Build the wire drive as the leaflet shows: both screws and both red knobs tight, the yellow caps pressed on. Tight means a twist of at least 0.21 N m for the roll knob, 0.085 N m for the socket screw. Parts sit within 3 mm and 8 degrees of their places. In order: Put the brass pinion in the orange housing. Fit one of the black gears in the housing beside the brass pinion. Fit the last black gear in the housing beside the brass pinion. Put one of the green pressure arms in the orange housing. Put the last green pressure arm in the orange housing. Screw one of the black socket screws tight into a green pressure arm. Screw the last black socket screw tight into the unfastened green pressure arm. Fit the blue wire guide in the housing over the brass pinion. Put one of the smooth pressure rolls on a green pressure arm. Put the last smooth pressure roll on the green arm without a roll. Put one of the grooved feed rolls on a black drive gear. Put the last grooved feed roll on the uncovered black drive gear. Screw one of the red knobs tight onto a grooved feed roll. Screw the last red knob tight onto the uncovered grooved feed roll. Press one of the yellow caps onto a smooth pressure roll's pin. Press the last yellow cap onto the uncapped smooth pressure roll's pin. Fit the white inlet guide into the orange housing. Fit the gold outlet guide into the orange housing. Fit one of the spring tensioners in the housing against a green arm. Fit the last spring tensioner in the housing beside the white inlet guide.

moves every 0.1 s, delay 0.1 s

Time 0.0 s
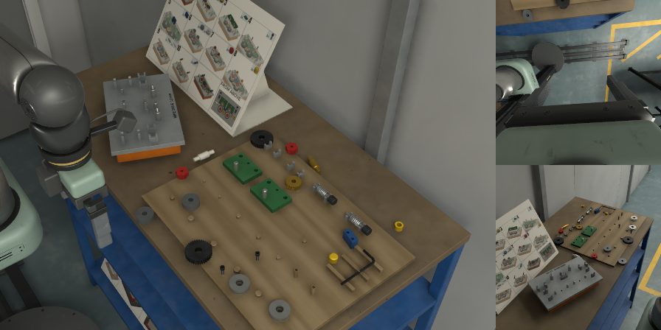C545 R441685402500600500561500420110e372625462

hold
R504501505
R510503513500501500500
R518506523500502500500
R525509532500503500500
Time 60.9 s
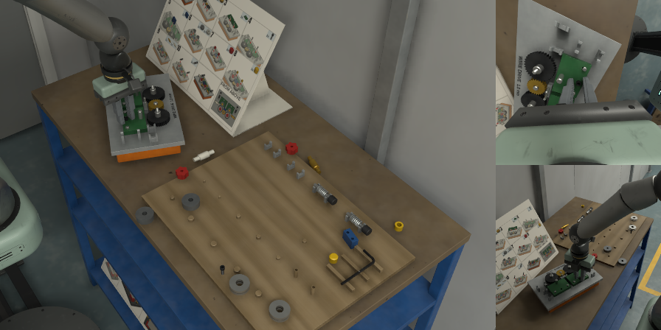C545 R429748532500600500440500420017e378628491

R500500500500440500500
R500500500500441500500
R500500500500441500500
R500501500500441500500
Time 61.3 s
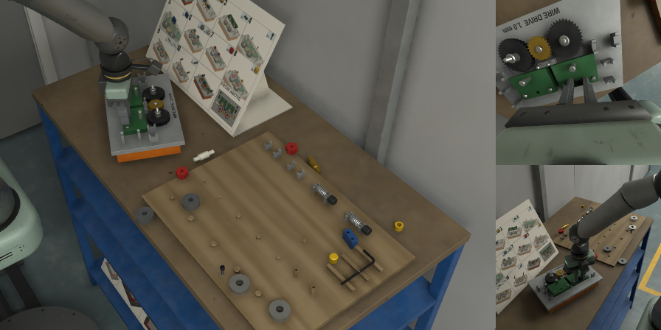C545 R429748532500600500526500403017e379627489

R500500500500441500500
R500500500500441501500
R500500500500441501500
R500500500500441500500
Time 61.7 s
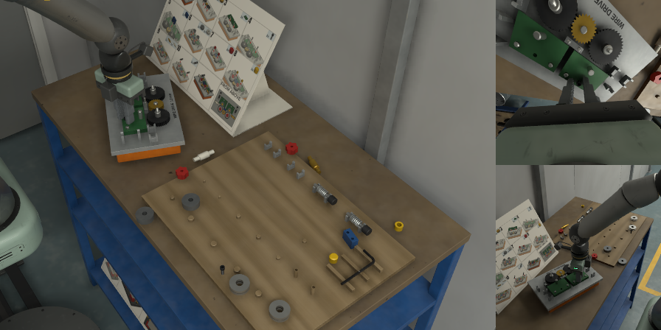C545 R429748532500600500592500460017e381628487

R500500500500441500500
R500500499500441500500
R501500500500441500500
R500500500500441500500
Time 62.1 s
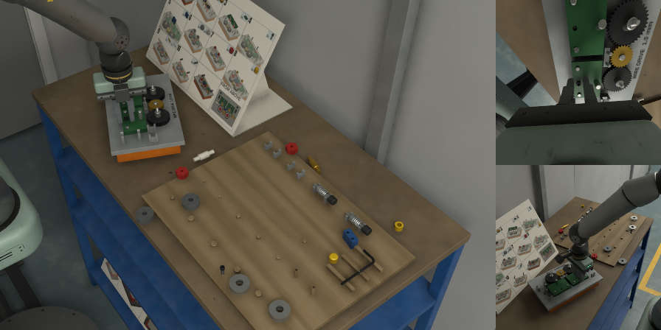C545 R429748532500600500593500537017e382628486

R500500500500441500500
R500500500501441500500
R500500500501441500500
R500500500500445500483
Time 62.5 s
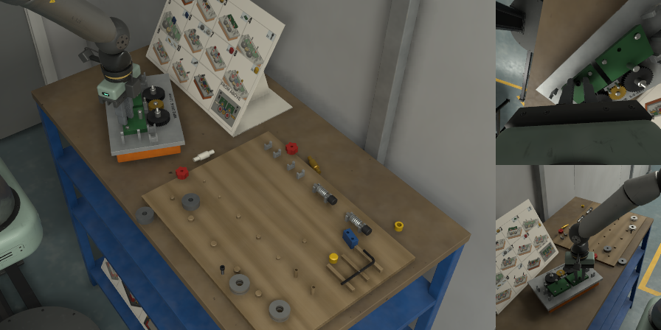C545 R429748532500600500529500596017e384628484

R500500500500466500500
R500500500500488500500
hold
R500500501500504500500
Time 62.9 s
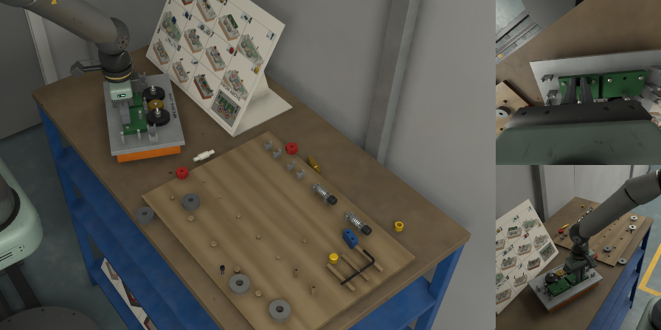C545 R429748532500600500476500597008e385628483

R500500501500526500500
R500500501500548500500
R500500500500557500500
R500500500500559500500
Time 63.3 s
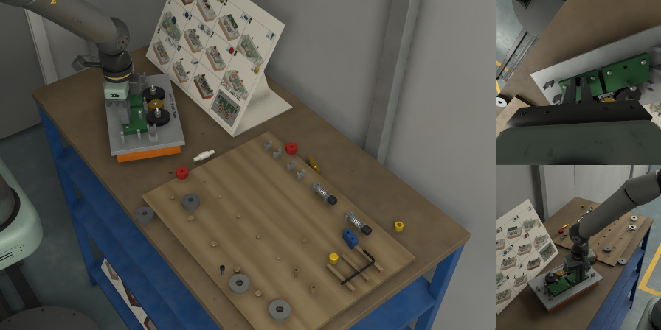C545 R429748532500600500513500599008e384628484

R500500500500559500500
R500500500500559500500
R500500500500559500500
R500500500500559500500
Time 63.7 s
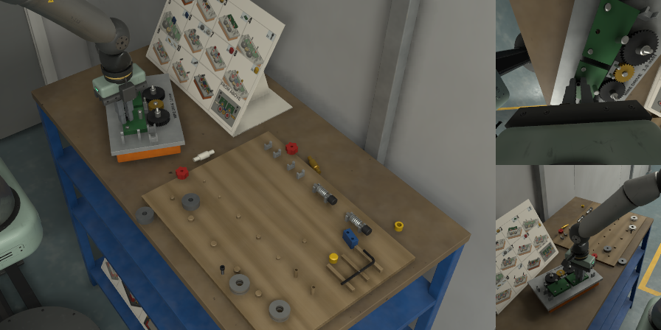C545 R429748532500600500586500551008e382628486

R500500500500559500500
R500500500499559500500
R500500500499560500500
R500500500500559500500
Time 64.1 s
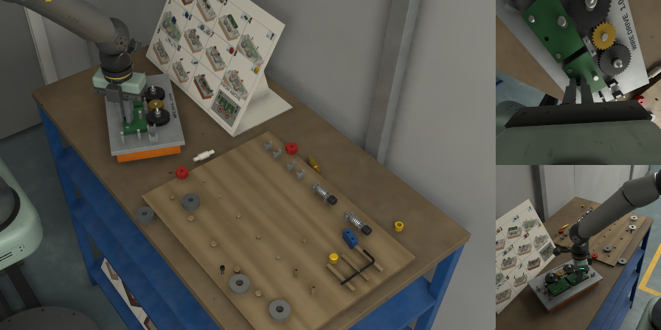C545 R429748532500600500594500465008e381628487

R500500500500559500500
R500500500500559500500
R500500500500559500500
R500500500500559500500
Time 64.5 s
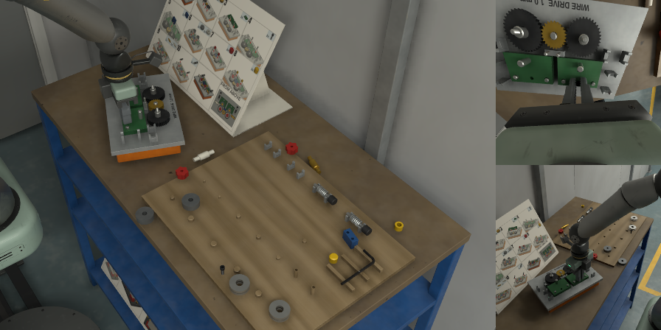C545 R429748532500600500530500405008e379628489

R500500500500559500500
R499500501500559500500
R500500501500559500500
R500500501500559500500
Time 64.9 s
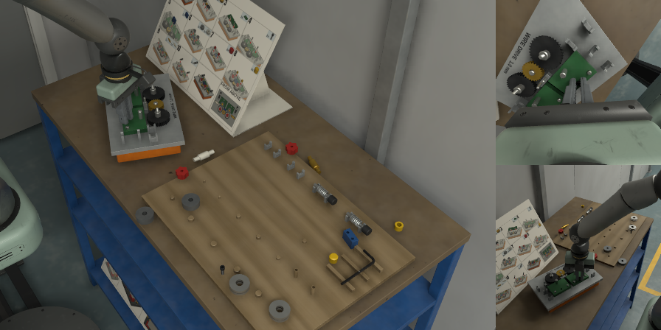C545 R429748532500600500444500417008e378628491

R500500501500559500500
R500500501500559500500
R500500501500559500500
R500500501500555500500
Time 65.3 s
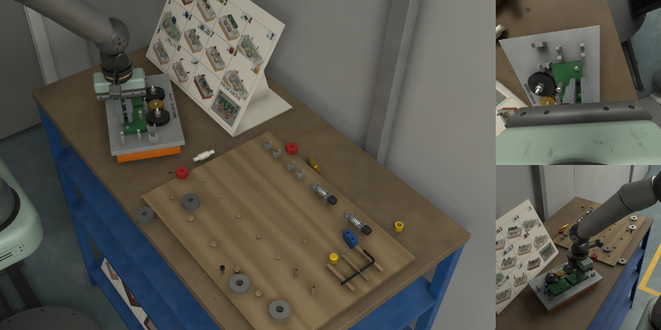C545 R429748532500600500400500491008e376628492

R500500501500534500500
R500500501500513500500
hold
hold
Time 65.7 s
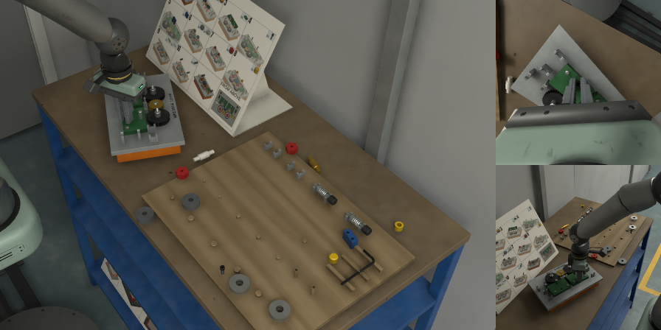C545 R429748532500600500410500544008e375628494

R500500501500499500510
R500500501500499500509
R500500500500496500500
R500500500500476500500
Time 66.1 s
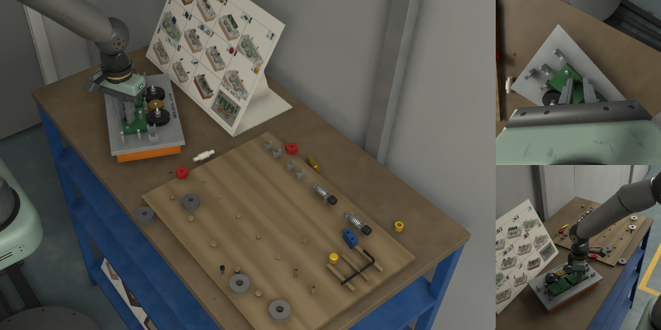C545 R429748533500600500410500543017e375628494

R500500500500454500500
R500500500500444500500
R500500499500442500500
R500500499500442501500
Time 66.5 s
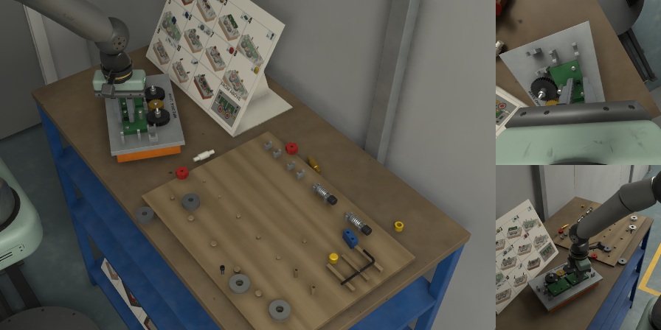C545 R429748533500600500403500476017e377628492

R500500500500443501500
R500500500500443500500
R500500500500443500500
R500500500500443500500
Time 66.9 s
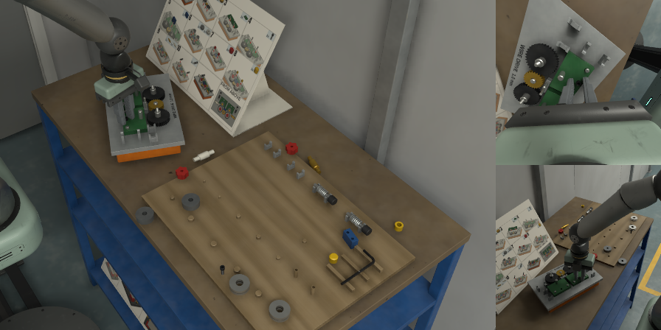C545 R429748532500600500446500416017e378628491

R500500500500443500500
R500500500500443500500
R500500500500442500500
R500500500500443500500
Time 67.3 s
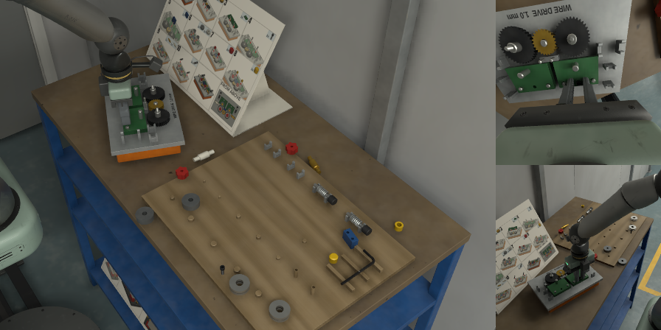C545 R429748532500600500530500405017e379627489

R500500500500443500500
R500500500500443501500
R500500500500443501500
R500500500500443500500
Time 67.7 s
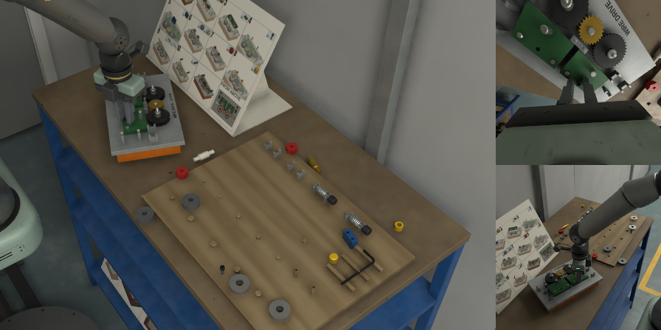C545 R429748532500600500596500472017e381628487

R500500500500442500500
R500500500500442500500
R500500500500443500500
R500500500500443500500
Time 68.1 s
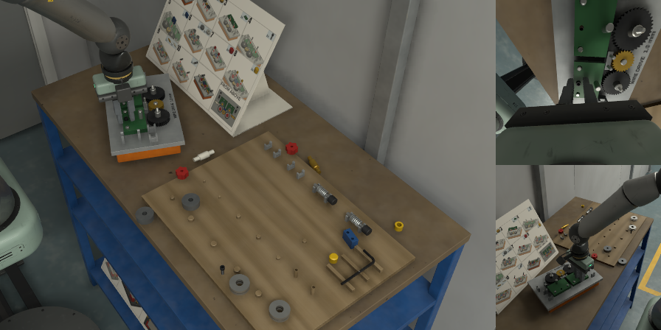C545 R429748532500600500583500556017e383628485

R500500500500443500500
R500500500501443500500
R500500500501443500500
R500500500500443500500
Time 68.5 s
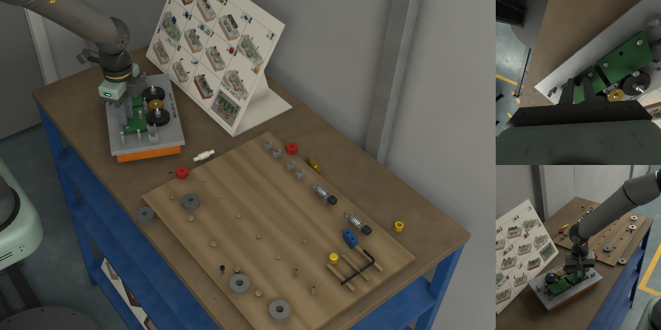C545 R429748532500600500522500598017e384628484

R500500500500447500483
R500500500500467500500
R500500501500488500500
hold
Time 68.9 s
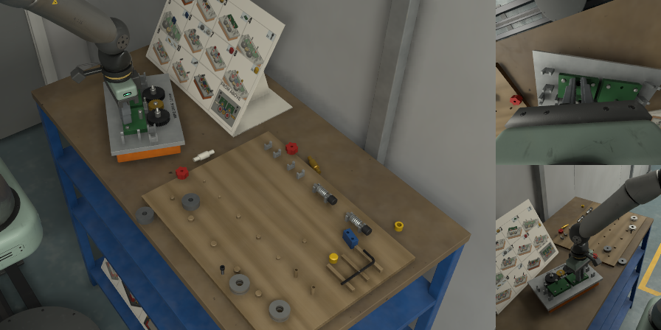C545 R429748532500600500451500587009e386628482

R500500501500505500500
R500500501500526500500
R500500501500547500500
R500500501500557500500
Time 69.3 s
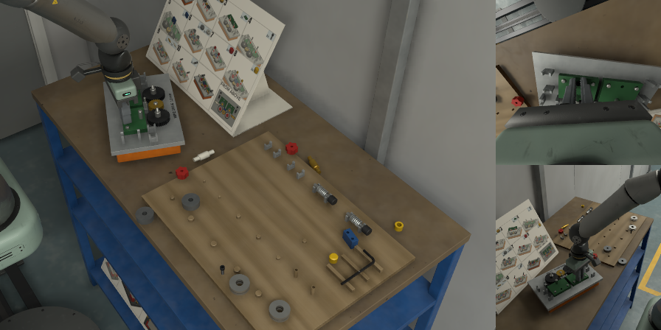C545 R429748532500600500475500597009e385628483

R500500501500560500500
R500500500500560500500
R500500500500559499500
R500500500500559500500
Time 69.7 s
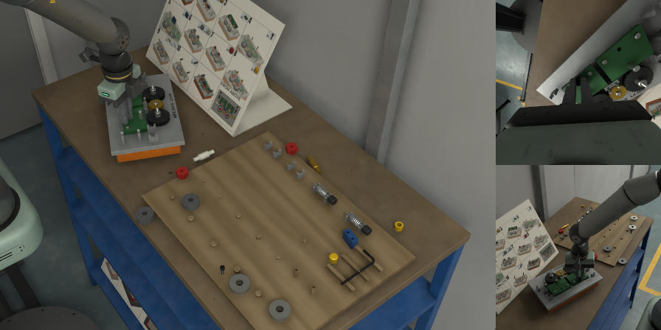C545 R429748532500600500550500586009e383628485

R500500500500559500500
R500500500500560500500
R500500500500560500500
R500500500500559500500
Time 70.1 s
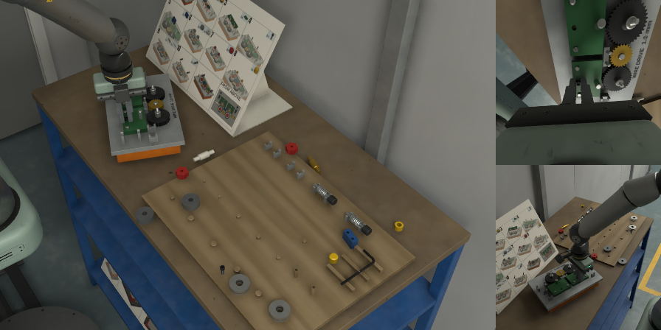C545 R429748532500600500599500514009e382628486

R500500500500559500500
R500500500500559500500
R500500500500559500500
R500500500500559500500
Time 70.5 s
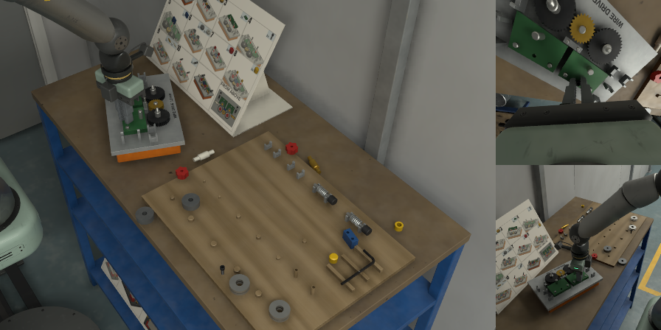C545 R429748532500600500564500423009e380627488

R500500500500559500500
R500500500500559500500
R500500500500559500500
R500500501500559500500
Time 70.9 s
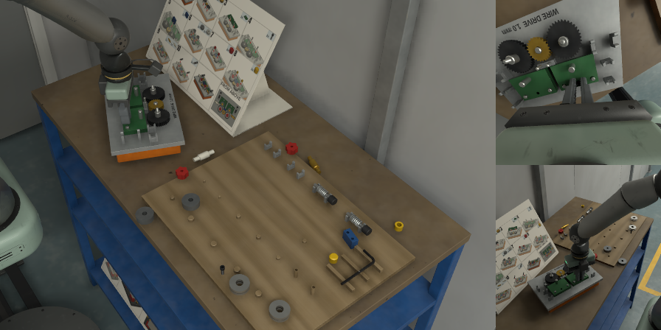C545 R429748532500600500481500402009e378628490

R500500501500559500500
R500500501500560500500
R500500501500560500500
R500500501500559500500
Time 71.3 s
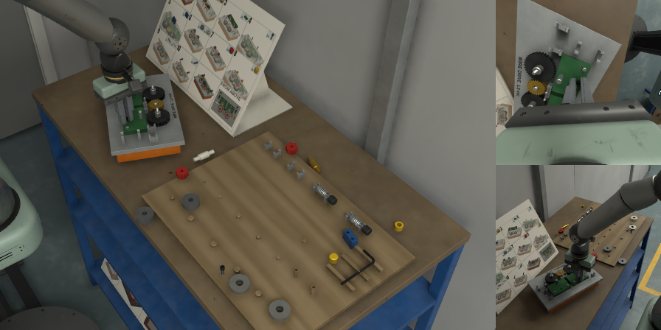C545 R429748532500600500411500455009e377628492

R500500501500559500500
R500500501500559500500
R500500501500555500500
R500500501500534500500
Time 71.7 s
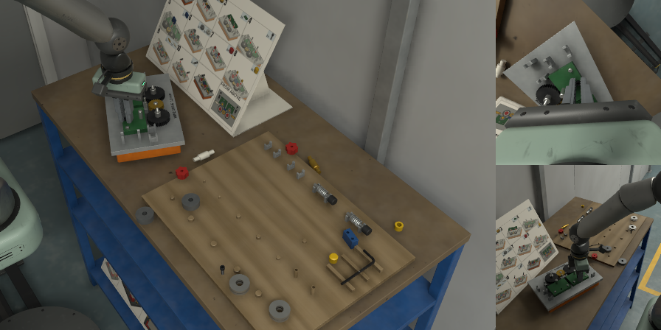C545 R429748532500600500405500531008e376628493

R500500501500512500500
hold
hold
R500500500500500500510
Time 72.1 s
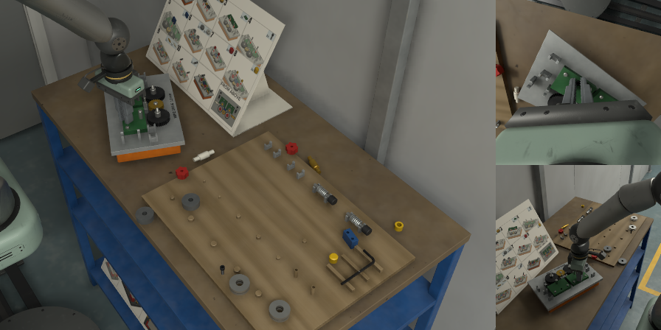C545 R429748532500600500419500559008e375628494

R500500500500500500509
hold
R500500500500499500500
R500500500500495500500
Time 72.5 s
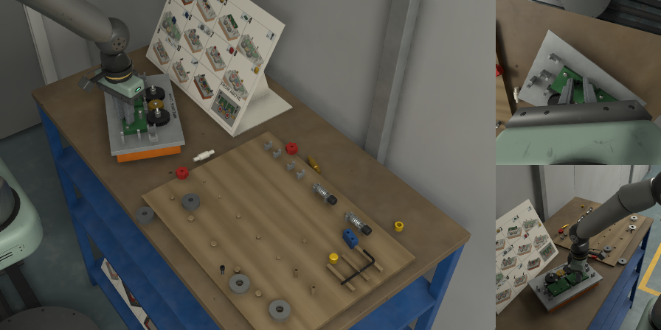C545 R429748532500600500419500559017e375628494

R500500500500475500500
R500500500500453500500
R500500500500443500500
R500500500500441500500
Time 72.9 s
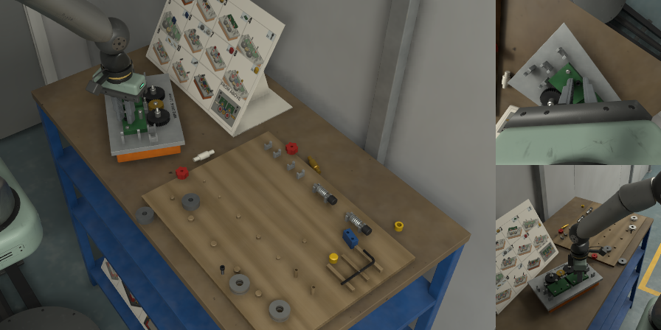C545 R429748532500600500401500514017e376628493

R500500500500440500500
R500500500500440500500
R500500500500441501500
R500500500500441501500
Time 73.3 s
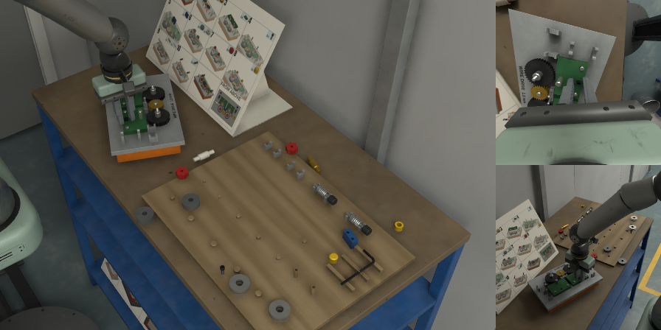C545 R429748532500600500421500439017e377628491

R500500500500441500500
R500500500500441500500
R500500500500441500500
R500500500500441500500
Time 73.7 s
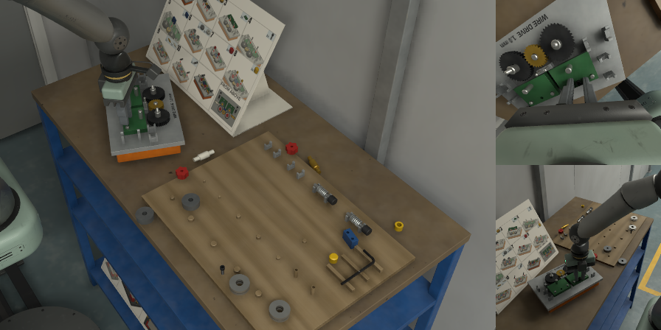C545 R429748532500600500498500400017e379627490

R500500500500441500500
R500500500500441501500
R500500500500441501500
R500500500500441500500
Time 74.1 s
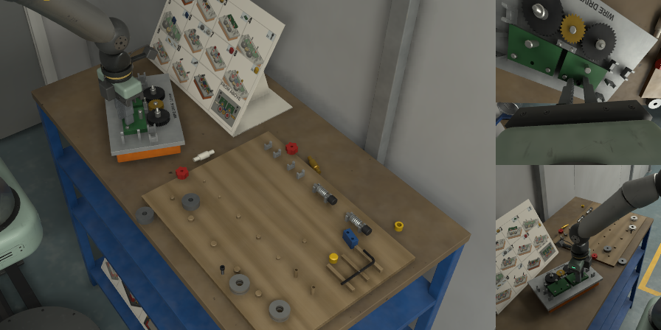C545 R429748532500600500583500445017e381628488

R500500500500441500500
R500500500500441500500
R500500500500441500500
R500500500500441500500
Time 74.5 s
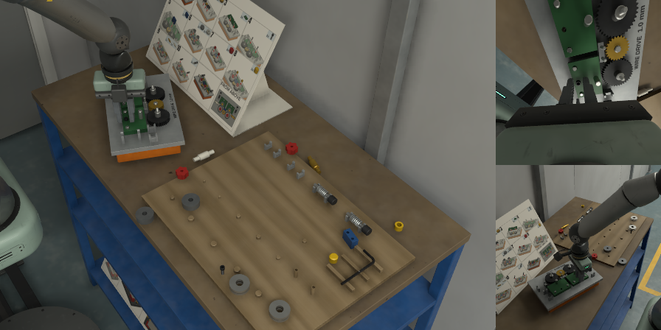C545 R429748532500600500595500531017e382628486

R500500500500441500500
R500500500501441500500
R500500500501441500500
R500500500500441500500
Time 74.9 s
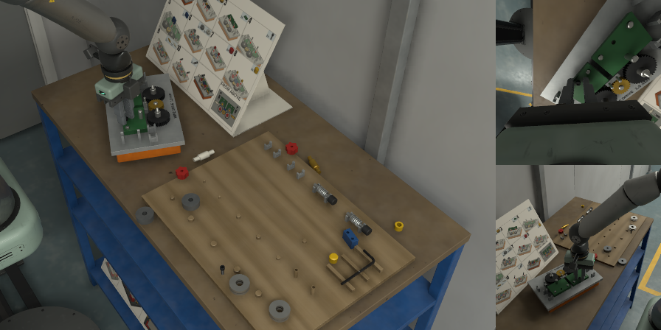C545 R429748532500600500535500594017e384628484

R500500500500441500500
R500500500500445500483
R500500500500466500500
R500500500500488500500
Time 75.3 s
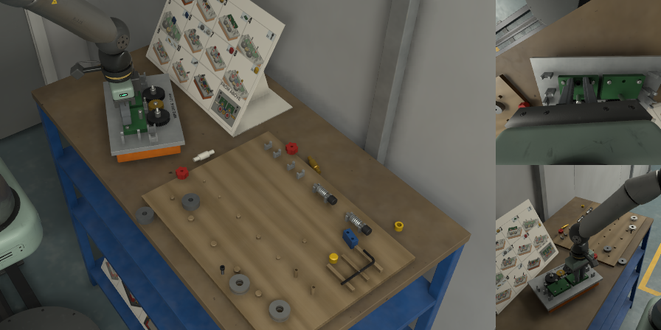C545 R429748532500600500455500589009e385628482

hold
R500500500500504500500
R500500500500525500500
R500500500500547500500
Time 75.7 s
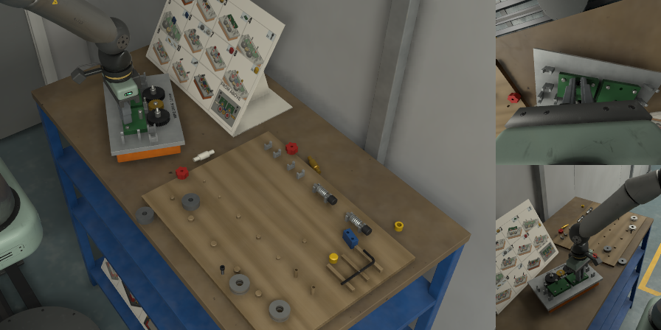C545 R429748532500600500453500588009e385628482

R500500500500558500500
R500500500500559500500
R500500501500559500500
R500500501500559500500
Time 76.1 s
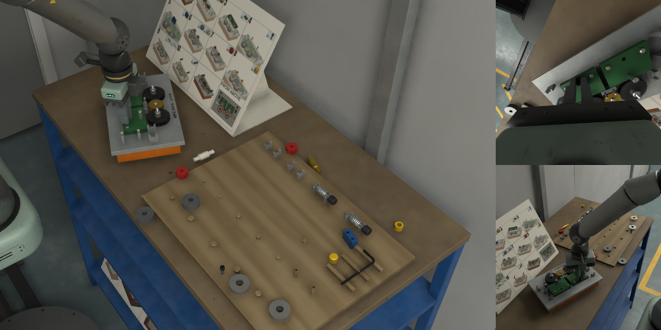C545 R429748532500600500530500595009e384628484

R500500500500559500500
R500500500500559500500
R500500500500559500500
R500500501500559500500
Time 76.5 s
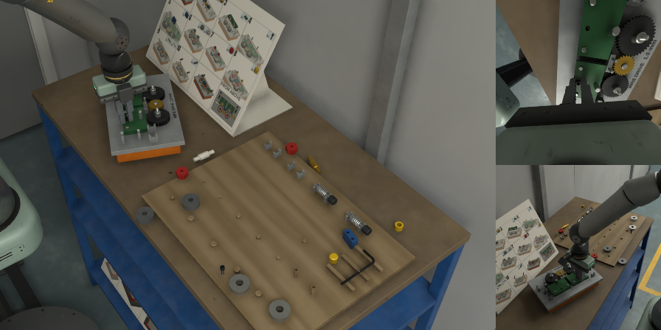C545 R429748532500600500593500536009e382628486

R500500501500559500500
R500500501500559500500
R500500500500559500500
R500500500500559500500
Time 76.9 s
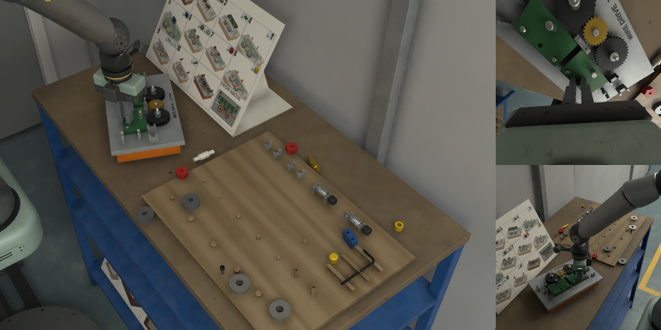C545 R429748532500600500580500440009e380627488

R500500500500559500500
R500500501500559500500
R500500501500559500500
R500500500500559500500
